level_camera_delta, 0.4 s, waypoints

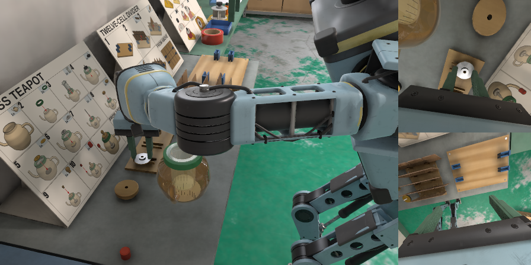R 118 336 1176, 0 100 0, 23 0 97, 110. L -154 573 709, 1 100 0, -100 1 6, 32. Base. Camera 1409, 0 58 82, 100 0 0

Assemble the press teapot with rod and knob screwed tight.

R500500500 L500503500500500501480 B500500500
